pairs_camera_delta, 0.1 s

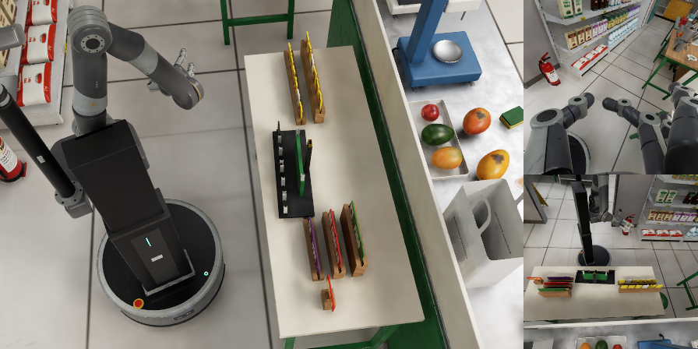R -357 -367 1899, -43 -38 82, 81 -56 16, 14, tips 0 -41 176, 30 103 172, 0 -4 167, -30 103 172. Base. Camera 1798, -1 -49 -87

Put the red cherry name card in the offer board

position x=+0 y=+0 z=+0 grip=-1 thumb thumb_x=+0 thumb_y=+0 thumb_z=+0 index index_x=+0 index_y=+0 index_z=+0 middle middle_x=+0 middle_y=+0 middle_z=+1 ring ring_x=+0 ring_y=+0 ring_z=+0 | base forward=+4 left=+0 turn_left=-0.6
